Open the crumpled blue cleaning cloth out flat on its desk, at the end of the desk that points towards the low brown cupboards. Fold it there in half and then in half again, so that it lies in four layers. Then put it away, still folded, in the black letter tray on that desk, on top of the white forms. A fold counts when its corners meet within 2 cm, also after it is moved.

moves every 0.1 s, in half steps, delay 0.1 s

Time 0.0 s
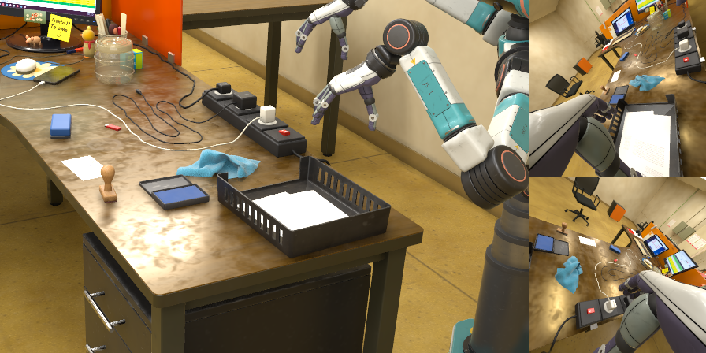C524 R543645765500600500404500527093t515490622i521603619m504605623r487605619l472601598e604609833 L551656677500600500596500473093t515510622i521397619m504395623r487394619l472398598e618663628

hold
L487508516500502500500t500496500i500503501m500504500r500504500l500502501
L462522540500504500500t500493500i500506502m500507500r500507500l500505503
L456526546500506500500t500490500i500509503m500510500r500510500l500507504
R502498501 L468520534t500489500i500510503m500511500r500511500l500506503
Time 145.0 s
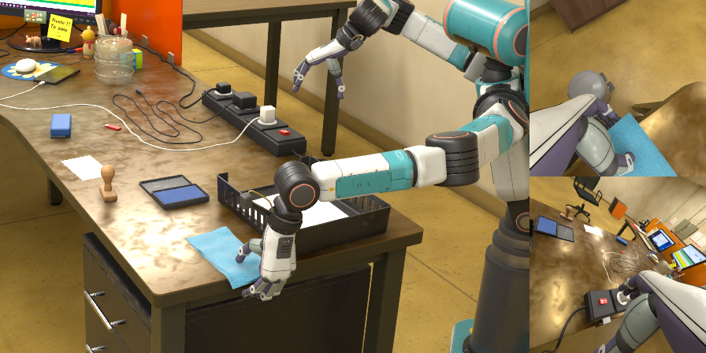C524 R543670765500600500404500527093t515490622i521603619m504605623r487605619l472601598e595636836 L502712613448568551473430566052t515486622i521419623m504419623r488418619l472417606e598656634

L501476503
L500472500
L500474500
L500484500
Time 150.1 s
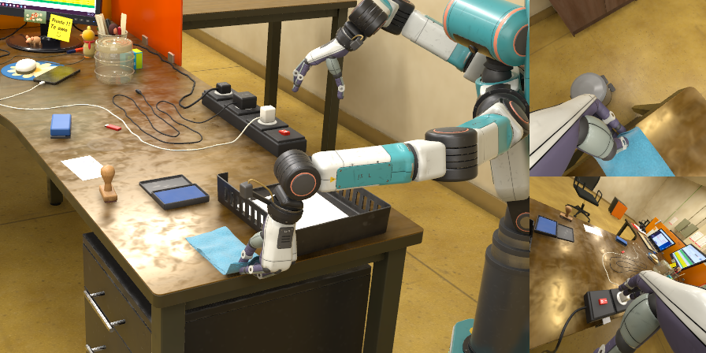C524 R543670765500600500404500527093t515490622i521603619m504605623r487605619l472601598e595636836 L503708611449569551472430566000t515462624i522446621m504449625r488452619l472450606e598655634

Li499498501
Li499494502
L504498498
L505494496i499500500
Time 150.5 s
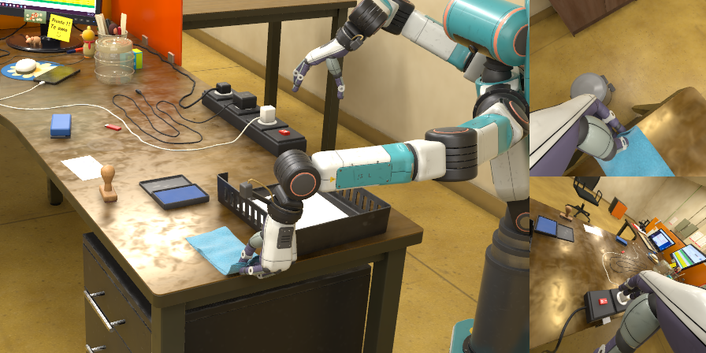C524 R543670765500600500404500527093t515490622i521603619m504605623r487605619l472601598e595636836 L503708611449569551472430566000t515461623i521443622m504450624r488453619l472450606e598655634

L508482488i500504499
L511468479497498498500
L516460475493500496500i501504499
L517460473490500493500i500504499
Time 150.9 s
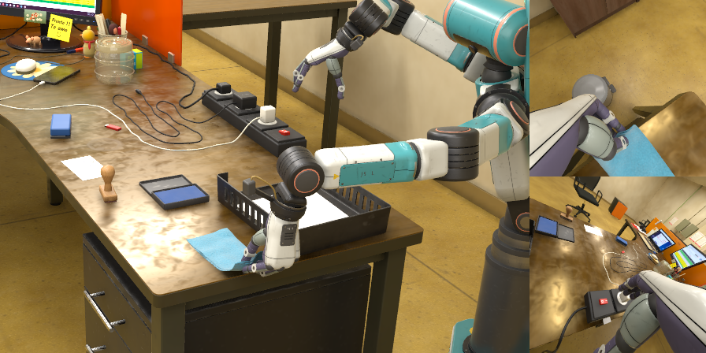C524 R543670765500600500404500527093t515490622i521603619m504605623r487605619l472601598e595636836 L504704609449570550471431567000t515461623i521444621m504450624r488453619l472450606e598654634

L517462473490500493500i500505499
R502498501 L517462473488500492500i500505499
L517464470487500494500
L517464470487500494500i500505498
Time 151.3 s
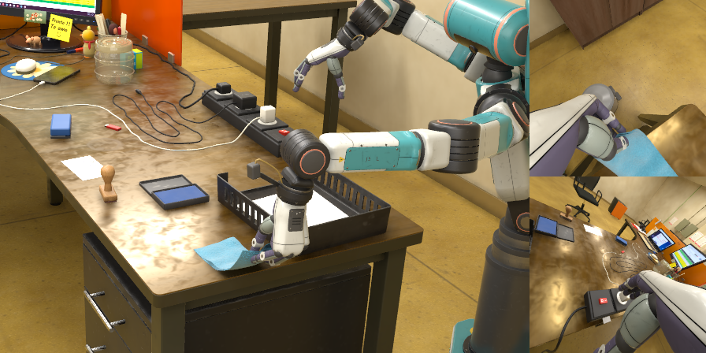C524 R544670765500600500404500527093t515490622i521603619m504605623r487605619l472601598e596636836 L508696603452576545468438572000t515462623i522446621m504450624r488453619l472450606e598651635

L513474480t500493497i499502499m501504498
Lt501487495i499505498m501506497
L501500498498500499500t502481492i499508497m501507496
L500500500t502480492i499509497
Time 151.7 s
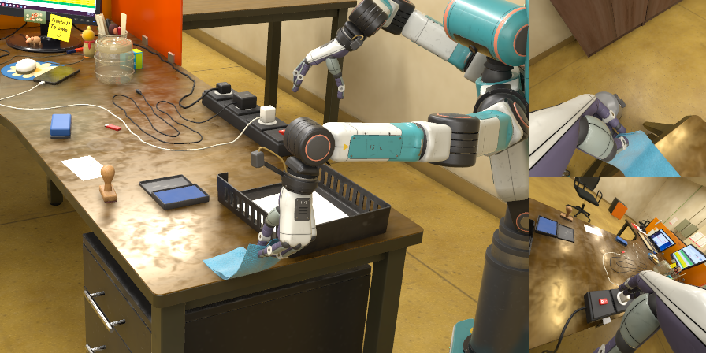C524 R543670765500600500404500527093t515490622i521603619m504605623r487605619l472601598e595636836 L510691598454580540467443575000t515461623i521446621m504450624r488453619l472450606e597648636

hold
L501498503
hold
hold
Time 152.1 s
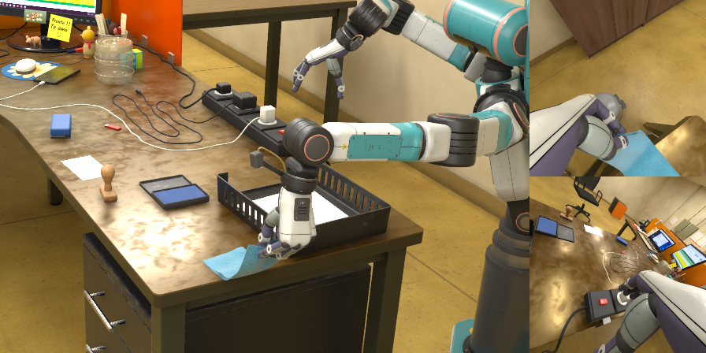C524 R543670765500600500404500527093t515490622i521603619m504605623r487605619l472601598e595636836 L510691598455580540467444576000t516460623i521446621m504450624r488453619l472450606e597648636

L503498485497500498500
L505496474492500495500
L497488491483500489500
L487482513474500485500e482486517
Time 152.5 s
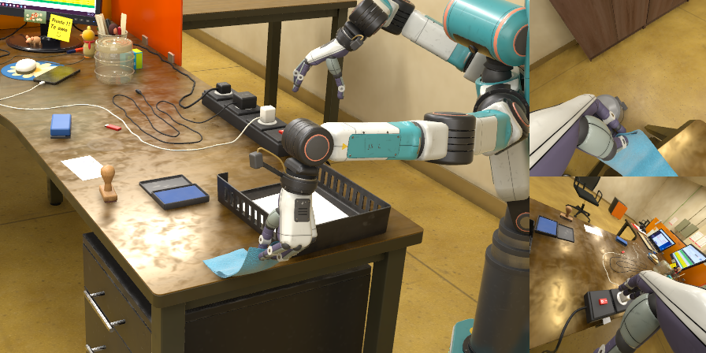C524 R543670765500600500404500527093t515490622i521603619m504605623r487605619l472601598e595636836 L511691595456582537466447577000t516460623i521446621m504450624r488453619l472450606e595648638

L480482527470500483500
L479486529470500483500
L479490532469500482500
L478494534469500482500
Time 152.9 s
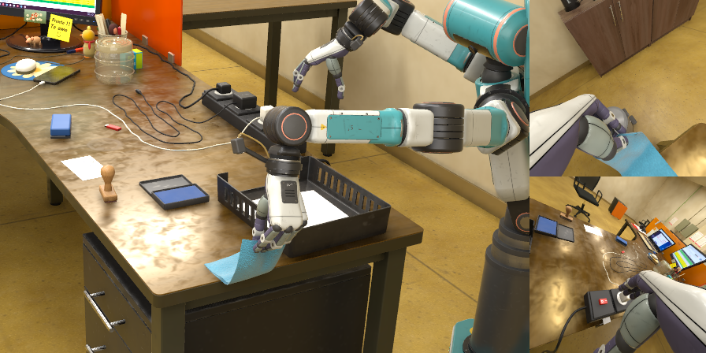C524 R543670765500600500404500527093t515490622i521603619m504605623r487605619l472601598e595636836 L507688599467592519460468586000t516460623i521446621m504450624r488453619l472450606e591644642

L478498534470500483500
L478500534470500483500
L479504536470500483500
L476508537469500482500
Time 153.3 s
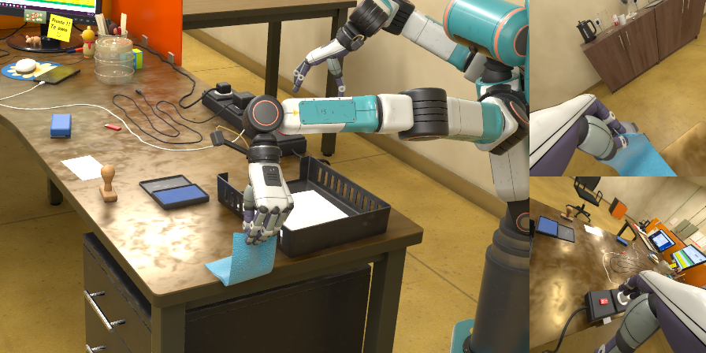C524 R543670765500600500404500527093t515490622i521603619m504605623r487605619l472601598e595636836 L503688606481598493458498591000t516460623i521446621m504450624r488453619l472450606e581640652

L477510535469500482500
L478514534470500483500
L481518533470500483500
L482522531470500483500
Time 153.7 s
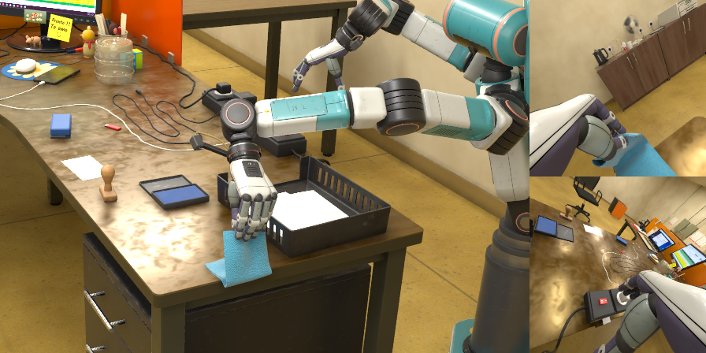C524 R543670765500600500404500527093t515490622i521603619m504605623r487605619l472601598e595636836 L499690612492596473459521589000t516460623i521446621m504450624r488453619l472450606e574642661

L482528529470500483500
L483530527472500484500
L491520518483500489500
L498506506
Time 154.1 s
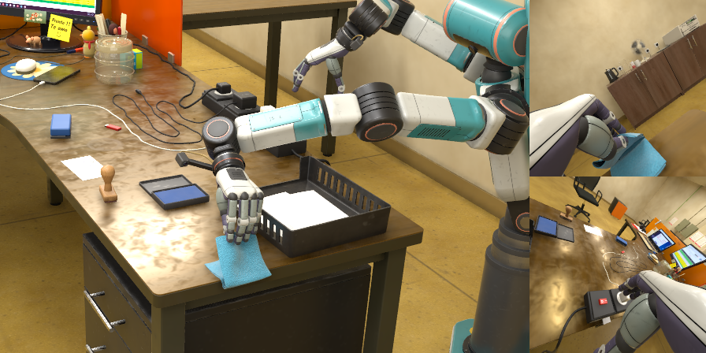C524 R543670765500600500404500527093t515490622i521603619m504605623r487605619l472601598e595636836 L495696618504588453463545581000t516460623i521446621m504450624r488453619l472450606e565650673

hold
hold
hold
hold
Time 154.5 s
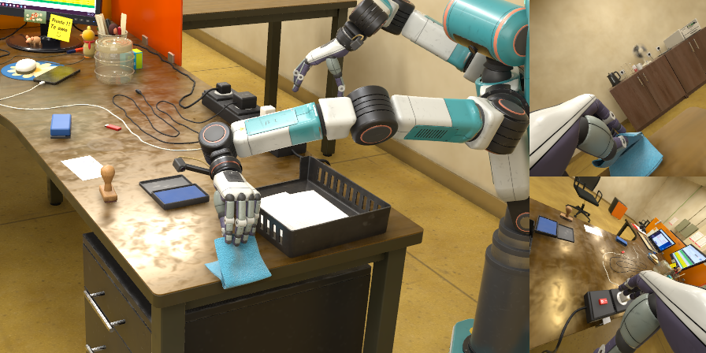C524 R543670765500600500404500527093t515490622i521603619m504605623r487605619l472601598e595636836 L495697619505587451464548580000t516460623i521446621m504450624r488453619l472450606e564652675

hold
L497506508498498506500
L493516515497496512500
R500500500 L492524516496494514500
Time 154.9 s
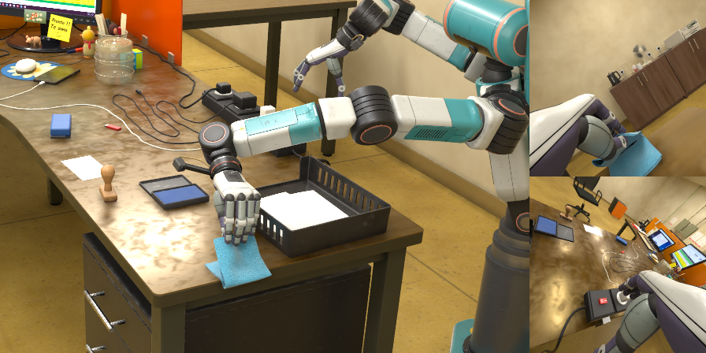C524 R544670765500600500404500527093t515490622i521603619m504605623r487605619l472601598e596636836 L494698620503587450462547579000t516460623i521446621m504450624r488453619l472450606e563653676

R500500500 L496524509496492514500
R501498498 L496522507497492515500
L496522507499492513500
L497514505
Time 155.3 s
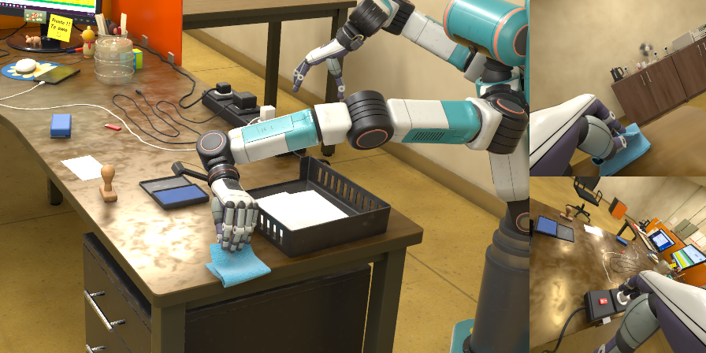C524 R543670765500600500404500527093t515490622i521603619m504605623r487605619l472601598e595636836 L493703622497585448454545576000t516460623i521446621m504450624r488453619l472450606e562656677

L501504503
R502498501 L501498503
hold
L499500502499500502500
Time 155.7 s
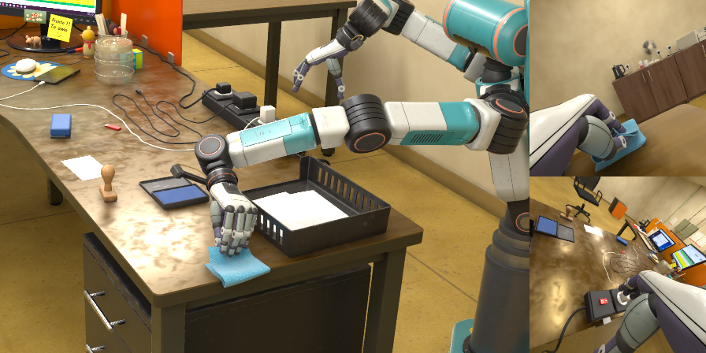C524 R543670765500600500404500527093t515490622i521603619m504605623r487605619l472601598e595636836 L492705623496585448451544575000t516460623i521446621m504450624r488453619l472450606e561658678

L496500502
L493500507
hold
L498500503
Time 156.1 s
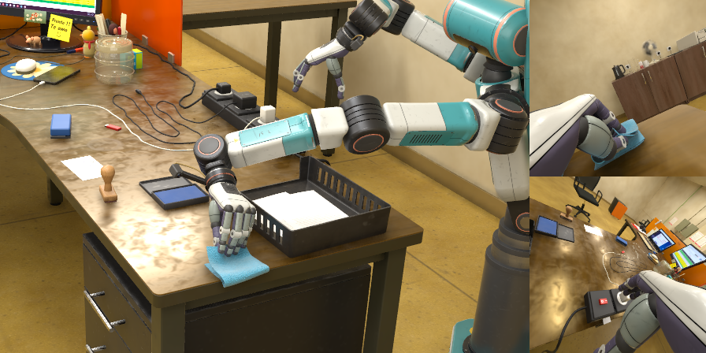C524 R543670765500600500404500527093t515490622i521603619m504605623r487605619l472601598e595636836 L491705624495585447450544575000t516460623i521446621m504450624r488453619l472450606e560660680

hold
R502498501
L500498500
L499498502
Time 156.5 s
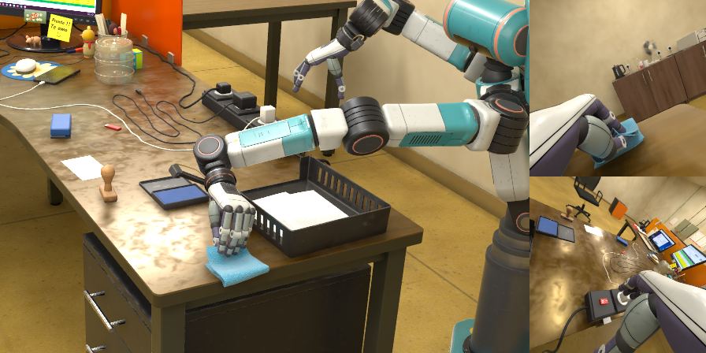C524 R543670765500600500404500527093t515490622i521603619m504605623r487605619l472601598e595636836 L491705624495585447450544575000t516460623i521446621m504450624r488453619l472450606e561660680

L499496502t501490495i500502499m500499499r499492502l498493501
L500494504t499513500i500482503m499478502r498473503l496477502
L501494503t499532500i500467502m500466501r499458501l499463498
L499494502t499537500i499468501m500468499r501470499
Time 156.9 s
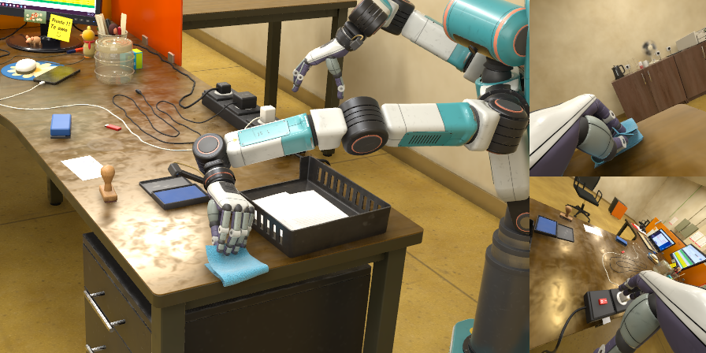C524 R543670765500600500404500527093t515490622i521603619m504605623r487605619l472601598e595636836 L490705625495585447450544575001t516460622i522443622m504445624r486444621l470443608e560660681

L499494502i499478499m501482498
R501498498 L502492501502500501500m500489498r501492498l502491497
L506480499513502506500t500503499
L509464497524506511500m500496499
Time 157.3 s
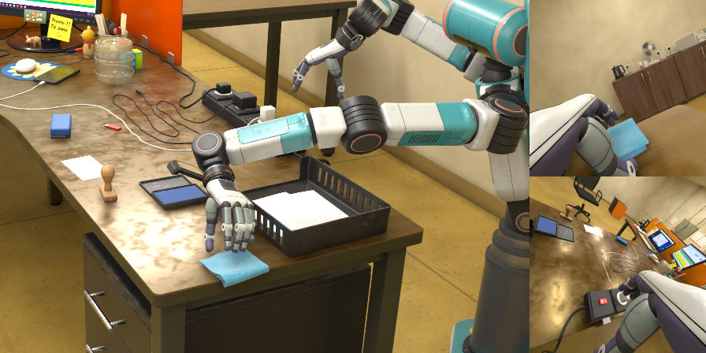C524 R543670765500600500404500527093t515490622i521603619m504605623r487605619l472601598e595636836 L490704625495585448450543575069t515495622i521410623m504413624r487413620l471412605e560659681

L513460492532508513500
L514468485533508515500
L515478481535508513500
L517482478535508513500
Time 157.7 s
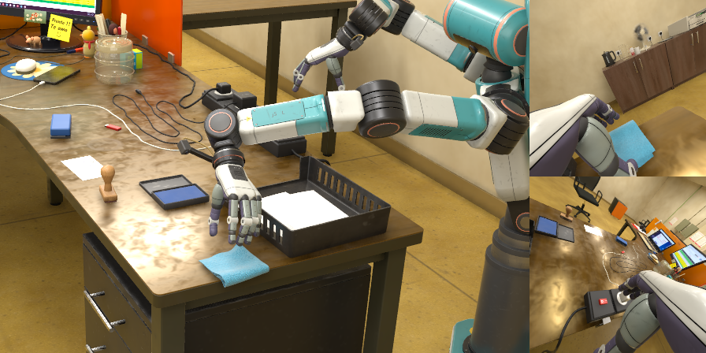C524 R543670765500600500404500527093t515490622i521603619m504605623r487605619l472601598e595636836 L492696623483594471452518586072t515496622i521409622m504409623r487408620l472409603e571644665

L519486474533506512500
R503498499 L517486473532506513500
L515490474533508515500
L517494470535508513500
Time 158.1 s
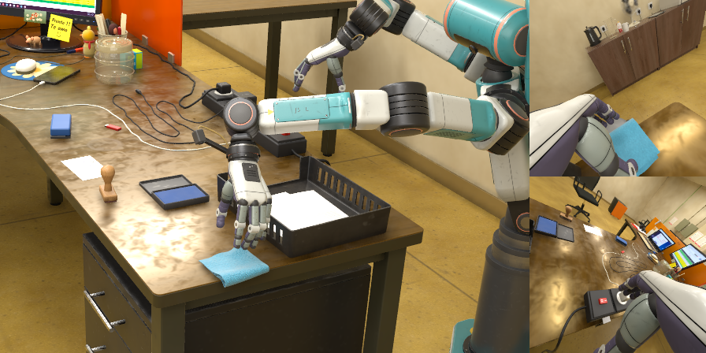C524 R544670765500600500404500527093t515490622i521603619m504605623r487605619l472601598e596636836 L495694619473596496456491590072t515496622i521409622m504409623r487408620l472409603e580642653

L520498470532504513500
L518500471532502516500
L517504473532502516500
L516506475532502516500
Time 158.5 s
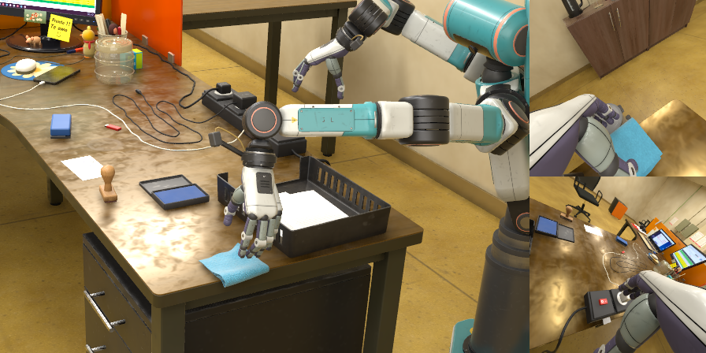C524 R543670765500600500404500527093t515490622i521603619m504605623r487605619l472601598e595636836 L498693614464592518461468586072t515496622i521409622m504409623r487408620l472409603e586644646

L518508476532500516500
L518510476531500518500
L515514476531502518500
L515514476531502515500
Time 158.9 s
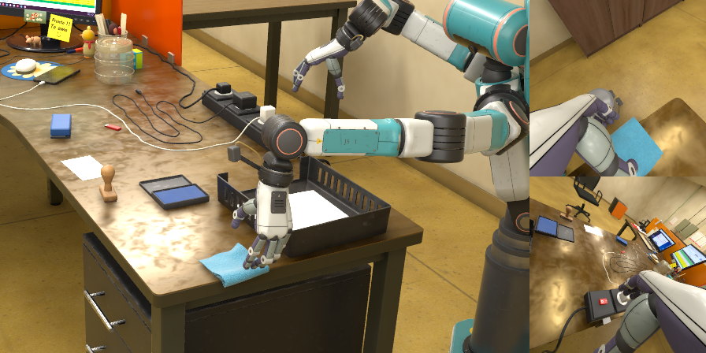C524 R543670765500600500404500527093t515490622i521603619m504605623r487605619l472601598e595636836 L502695609452577542469440574072t515496622i521409622m504409623r487408620l472409603e594650638

L513508484520500510500
L506500494508500505500
hold
hold
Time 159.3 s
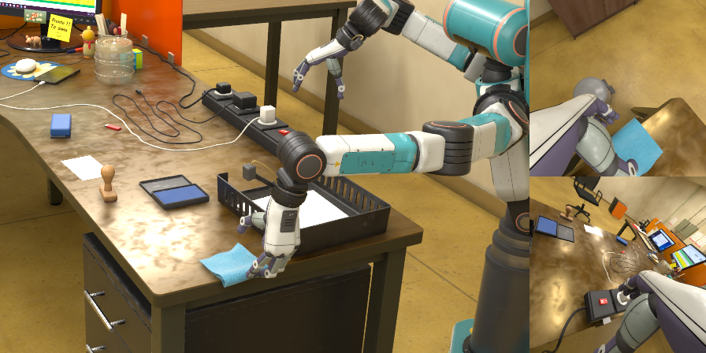C524 R543670765500600500404500527093t515490622i521603619m504605623r487605619l472601598e595636836 L503696607448568552473429565072t515496622i521409622m504409623r487408620l472409603e595653636

L493494510487500491500
L489488521473500483500
L485486526467500481500
L486488525467498481500
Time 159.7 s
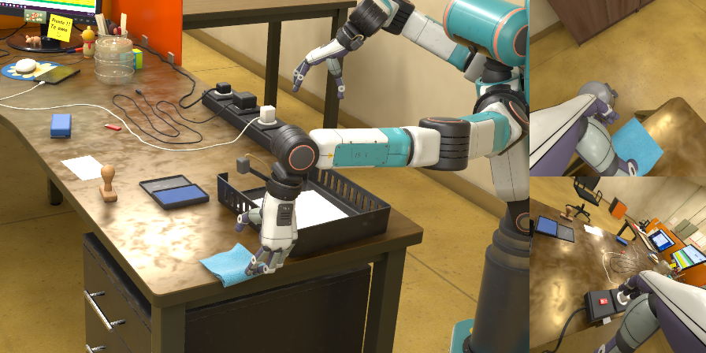C524 R543670765500600500404500527093t515490622i521603619m504605623r487605619l472601598e595636836 L502696609453576545469438572072t515496622i521409622m504409623r487408620l472409603e593650638

L486490525467498481500
L488490526467500481500
L485496526467500481500
L484498528469500482500
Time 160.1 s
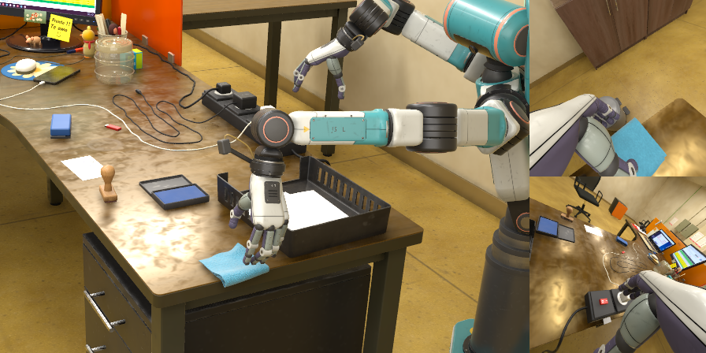C524 R544670765500600500404500527093t515490622i521603619m504605623r487605619l472601598e595636836 L500694613464590523461463584072t515496622i521409622m504409623r487408620l472409603e588645644

L483502530469500482500
L484506528469500482500
L484508528469500482500
L488508526467500481500
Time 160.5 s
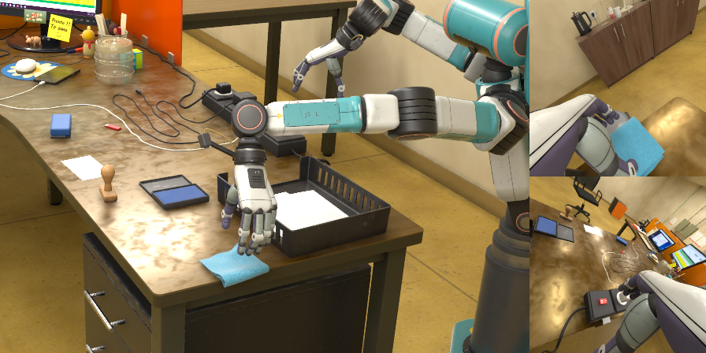C524 R543670765500600500404500527093t515490622i521603619m504605623r487605619l472601598e595636836 L497695619477597500458490590072t515496622i521409622m504409623r487408620l472409603e579642654

L489510524466500483500
L488514523468500484500
L487522520468500484500
L488532518470500483500
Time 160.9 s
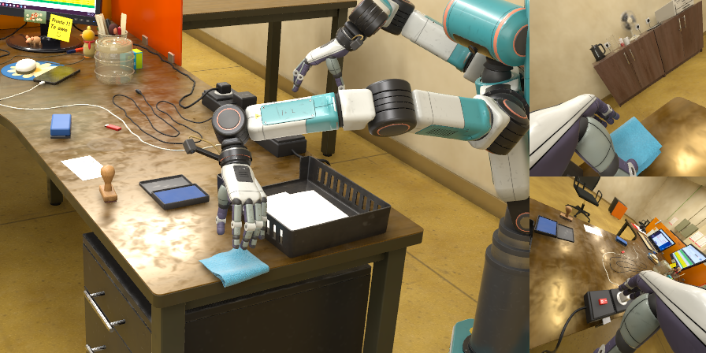C524 R543670765500600500404500527093t515490622i521603619m504605623r487605619l472601598e595636836 L494698623490596476459518589072t515496622i521409622m504409623r487408620l472409603e570644665

L493536510480500490500
L500532500
L507518490
L509506487
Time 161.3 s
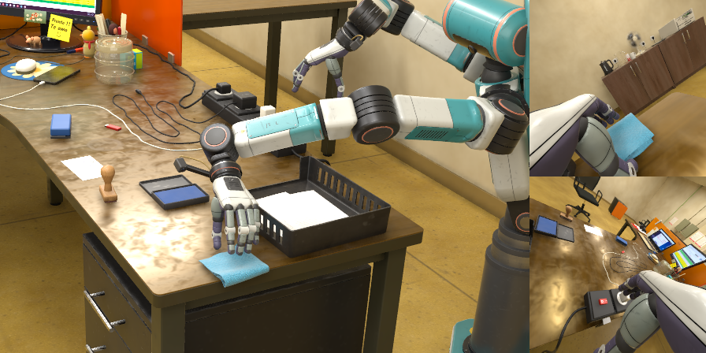C524 R543670765500600500404500527093t515490622i521603619m504605623r487605619l472601598e595636836 L493705625497592461461535585072t515496622i521409622m504409623r487408620l472409603e564651673

L510500485
L511500483
L511500483t500501500
L511500483
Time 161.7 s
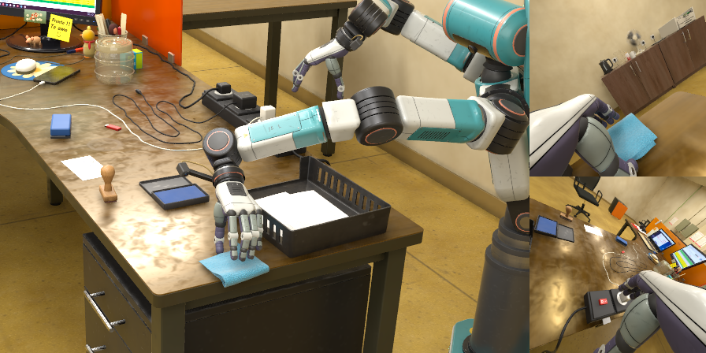C524 R543670765500600500404500527093t515490622i521603619m504605623r487605619l472601598e596636836 L495706622497592462461534585072t515496622i521409622m504409623r487408620l472409603e566650669

L507500490
L503500495498500499500
Lt499500501
L501502498
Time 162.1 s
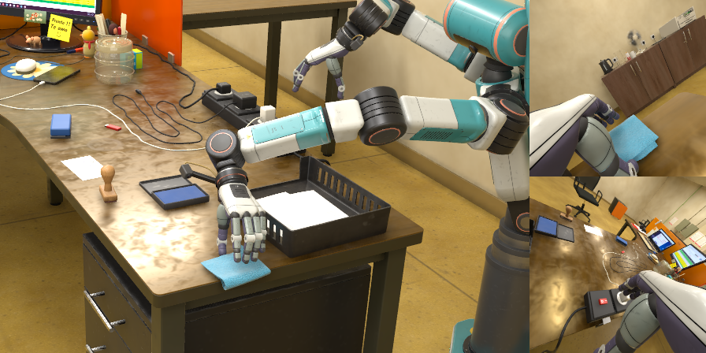C524 R543670765500600500404500527093t515490622i521603619m504605623r487605619l472601598e595636836 L496705620497592461461535585073t515497622i521409622m504409623r487408620l472409603e567650668

hold
L500502500
L497500505
L492496512502502501500
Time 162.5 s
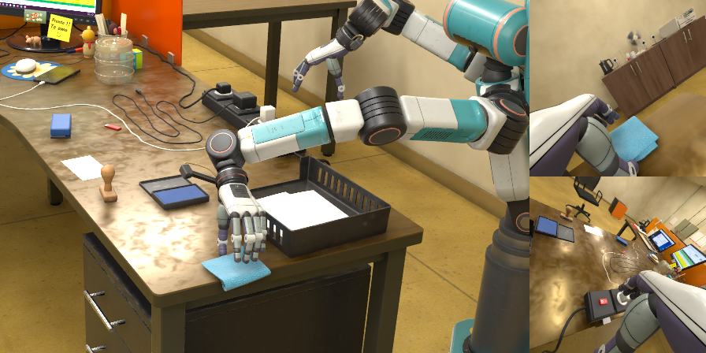C524 R543670765500600500404500527093t515490622i521603619m504605623r487605619l472601598e595636836 L496705620497592462461534585072t515496623i521409622m504409623r487408620l472409603e567650669

L495478511513502509500
L501460503526500515500t500500499
L507460490532500516500
R503498499 L509472482534500517500
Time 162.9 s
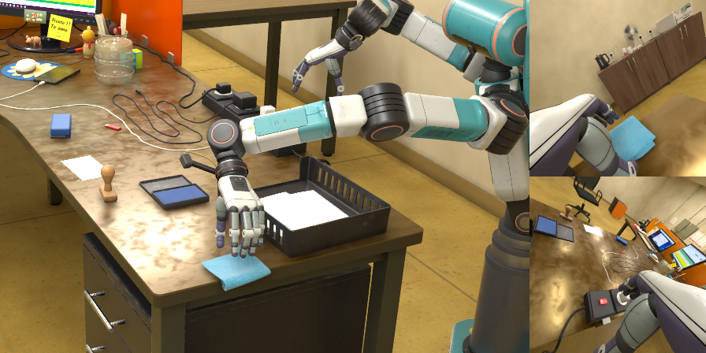C524 R543670765500600500404500527093t515490622i521603619m504605623r487605619l472601598e595636836 L494701622492595471460524588072t515496623i521409622m504409623r487408620l472409603e569646666

L510482480534500517500
R501500503 L513486480531500518500t500501500
L512488477531500518500
L514490475533500519500
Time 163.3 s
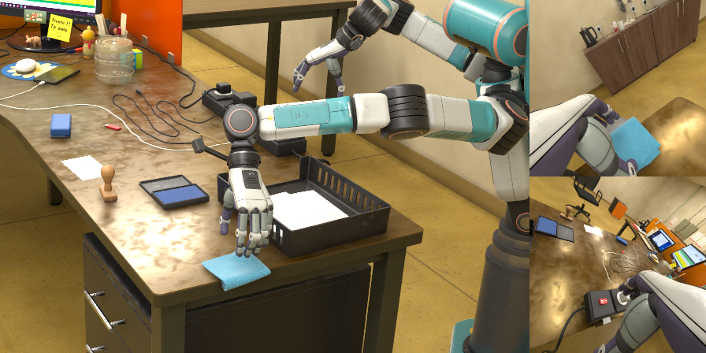C524 R543670765500600500404500527093t515490622i521603619m504605623r487605619l472601598e595636836 L497696618478597498459492591072t515496622i521409622m504409623r487408620l472409603e580643653

L514494475533500519500
L515498474532500516500
L515502474531500518500
L516506472531500518500
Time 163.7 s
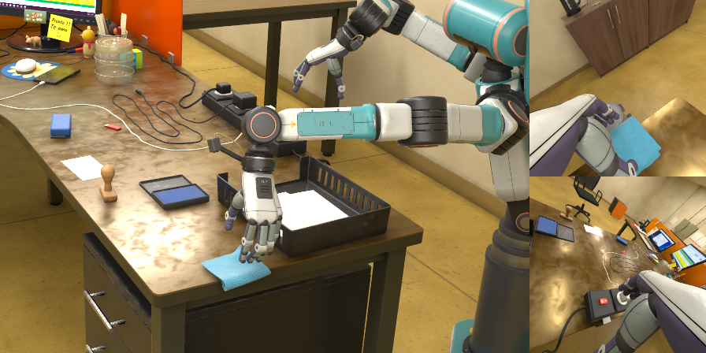C524 R543670765500600500404500527093t515490622i521603619m504605623r487605619l472601598e595636836 L499695613465591522462464585072t515496622i521409622m504409623r487408620l472409603e587646644

L516506472531500518500
R500498500 L515508474533500519500
R502498501 L515510476533500519500
L512510477530500517500
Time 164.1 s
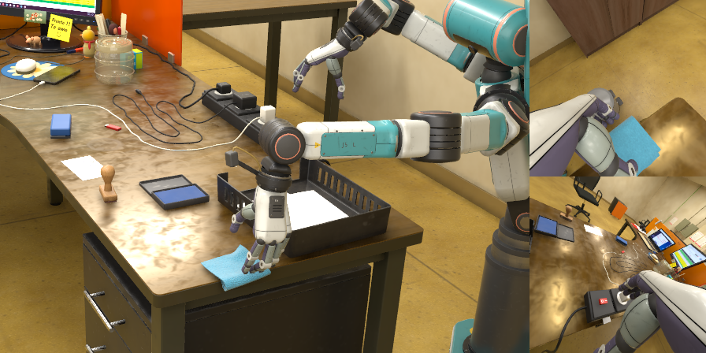C524 R544670765500600500404500527093t515490622i521603619m504605623r487605619l472601598e595636836 L501697609455579541467442575072t515496622i521409622m504409623r487408620l472409603e591649640

L508506484517500511500
hold
L501498498
hold
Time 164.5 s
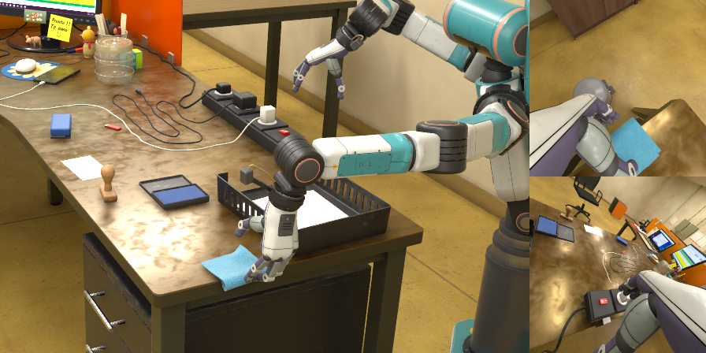C524 R543670765500600500404500527093t515490622i521603619m504605623r487605619l472601598e595636836 L503698606449569552473430566072t515496622i521409622m504409623r487408620l472409603e593653638

hold
hold
L501498503
L489490517
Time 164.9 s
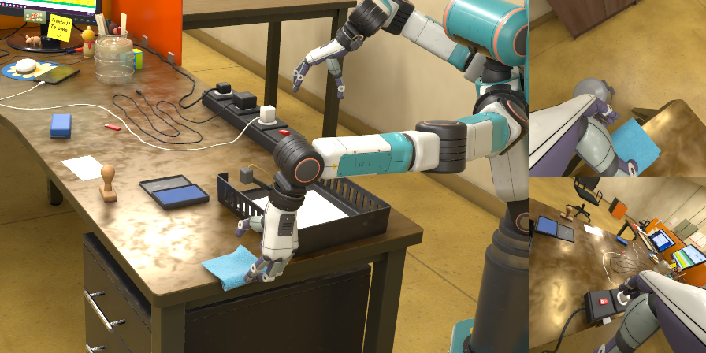C524 R543670765500600500404500527093t515490622i521603619m504605623r487605619l472601598e595636836 L502698605449569551473430566072t515496622i521409622m504409623r487408620l472409603e593653638

L472476539503498499500
L462472559
L458484565
L459496567
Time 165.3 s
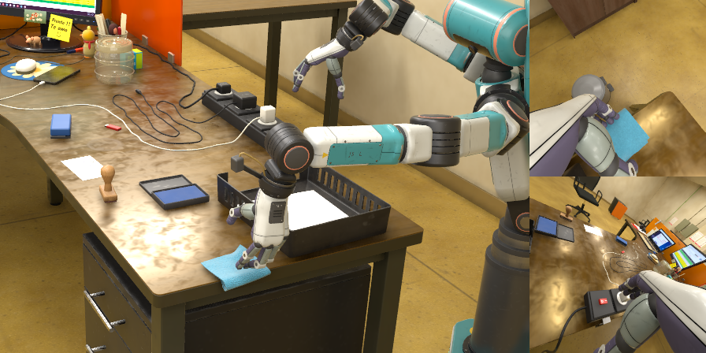C524 R543670765500600500404500527093t515490622i521603619m504605623r487605619l472601598e595636836 L497694613448568552472429565072t515496622i521409622m504409623r487408620l472409603e590650641

L463506564
L471512555
R500500500 L482522543
R500498500 L494520532
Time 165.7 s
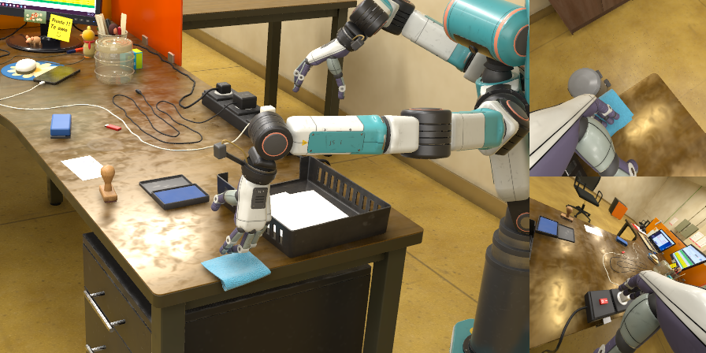C524 R544670765500600500404500527093t515490622i521603619m504605623r487605619l472601598e595636836 L490695626448568552472430565072t515496622i521409622m504409623r487408620l472409603e586649644

R502498501 L510510521
L520502517
L526500515
L526500512
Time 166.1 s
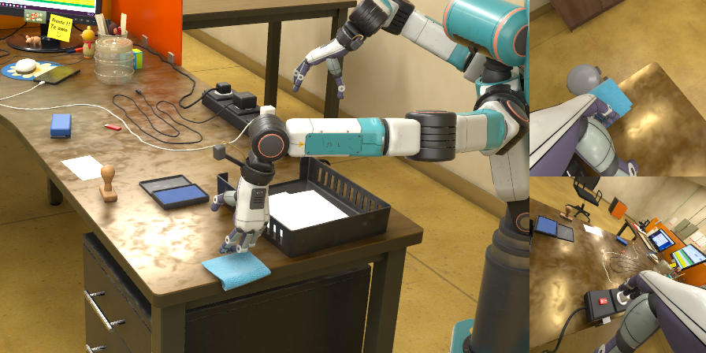C524 R543670765500600500404500527093t515490622i521603619m504605623r487605619l472601598e595636836 L490698632448568552472430565072t515496622i521409622m504409623r487408620l472409603e589649642

L526498512
R501498498 L522490510
L512474503
R500498500 L509466479
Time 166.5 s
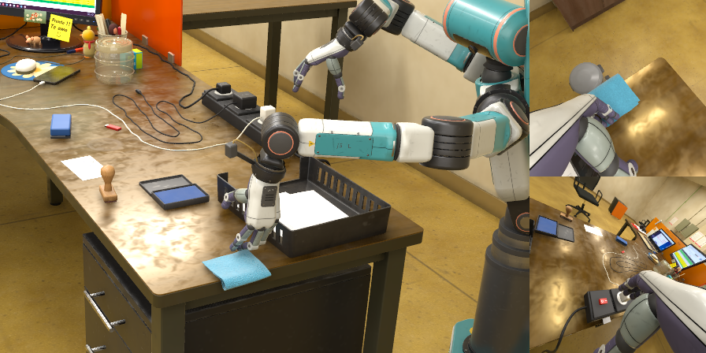C524 R543670765500600500404500527093t515490622i521603619m504605623r487605619l472601598e595636836 L496697635448568552472429565072t515496622i521409622m504409623r487408620l472409603e596650637

L514468442
L519482415
L519496405
L519514408
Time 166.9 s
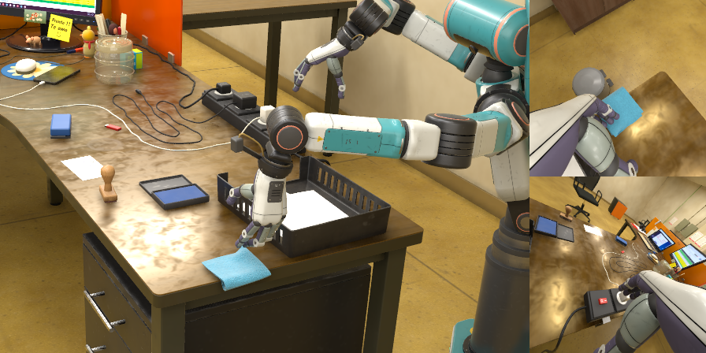C524 R544670765500600500404500527093t515490622i521603619m504605623r487605619l472601598e596636836 L498692624448568552472429565072t515496622i521409622m504409623r487408620l472409603e596649637

L524534415
L521536438
L511518472
hold
